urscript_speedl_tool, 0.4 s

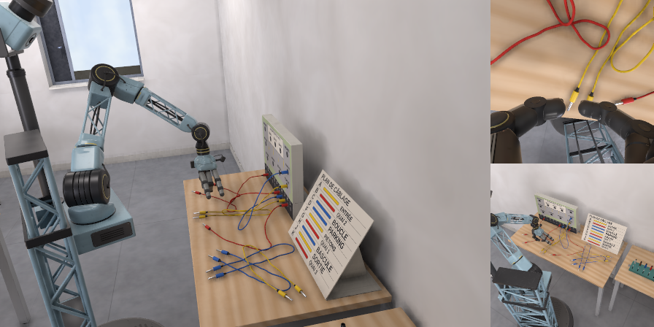R -229 788 1673, 2 99 -15, 37 -15 -92, 16, tips 0 -21 158, 30 124 157, 0 18 161, -30 125 157. Base. Camera 888, -3 37 93, 100 7 0

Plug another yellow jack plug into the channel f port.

speedl(in_tool([-0.065, 0.036, 0.079, 0.00, -0.03, 0.77]), a=5)
rq_move(229)
set_thumb([0.000, 0.000, 0.000])
set_index([0.000, 0.000, 0.000])
set_middle([0.000, 0.000, 0.000])
set_ring([0.000, 0.000, 0.000])
set_base([0.000, 0.000, 0.000])
